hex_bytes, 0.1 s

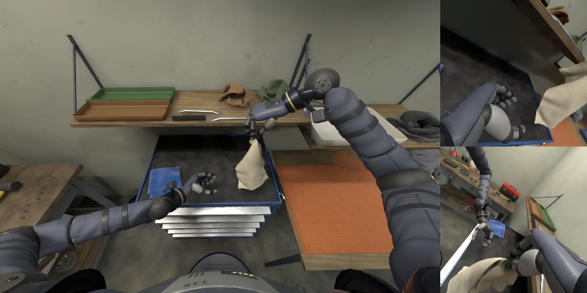R 114 347 353, -15 99 2, -98 -15 12, 0, tips 13 38 126, 21 50 125, 4 50 126, -13 46 122, -28 49 110. L -26 566 287, 95 31 6, 12 -17 -98, 50, tips 15 -15 124, 21 -79 125, 4 -80 125, -12 -81 121, -27 -83 109. Base. Head 0 49. Camera 1649, 0 75 66, 100 0 0

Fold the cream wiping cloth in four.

800800800800800800FFF80080080080080080080080080080080080080080080080481384182181B791763800800800800800800800800800800800800800800800800800800800800
